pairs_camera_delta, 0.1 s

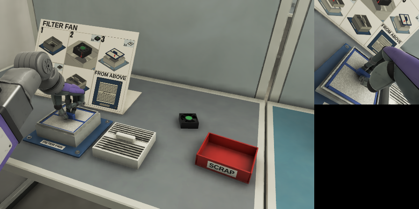R -277 28 816, -5 87 50, 34 -46 82, 10, tips 15 35 122, 24 61 123, 7 60 123, -9 31 78, -18 32 70. Base. Camera 514, 5 -86 -50

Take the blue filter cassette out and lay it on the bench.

position x=+0 y=+0 z=+0 grip=-10 thumb thumb_x=+2 thumb_y=+16 thumb_z=-7 index index_x=-2 index_y=-7 index_z=-2 middle middle_x=-1 middle_y=-10 middle_z=-5 ring ring_x=+0 ring_y=-1 ring_z=-4 little little_x=+1 little_y=-1 little_z=-3 | base forward=+0 left=+0 turn_left=+0.0
